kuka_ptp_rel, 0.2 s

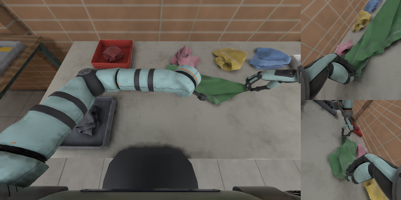R joints 4 71 29 112 129 -99 -3, 420 -410 101, 0 0 -100, 64 77 0, 0, tips 13 36 102, 17 48 104, 3 48 104. L joints 86 13 -67 99 69 -111 112, 468 -143 43, 5 -2 -100, -94 34 -5, 0, tips 14 -35 103, 18 -47 104, 4 -48 104. Torso joints 155. Base. Head 0 49. Camera 193 -3 446, 46 0 -89, 0 -100 0

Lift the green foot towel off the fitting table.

R: PTP_REL {A1 2.60, A2 1.62, A3 -0.54, A4 -0.98, A5 3.07, A6 -0.58, A7 0.34}
L: PTP_REL {A1 0.89, A2 3.66, A3 2.32, A4 4.77, A5 2.79, A6 -0.58, A7 -2.44}
